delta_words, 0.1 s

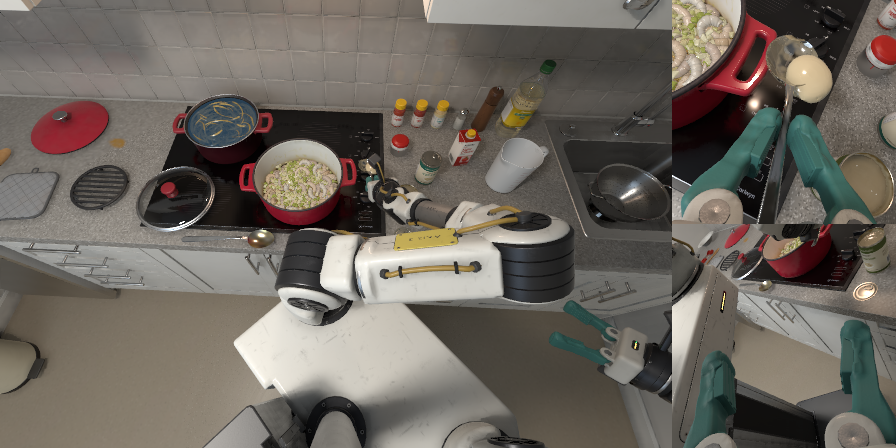R 376 513 84, -71 32 63, 70 32 63, 72. L 101 673 483, -20 61 77, 97 2 24, 5. Camera 1765, 0 89 46, 100 0 0

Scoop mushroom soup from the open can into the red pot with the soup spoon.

R right 0 L left 47 up 4 away 19 tipaway 2 ccw 6 tipleft 1 close 5
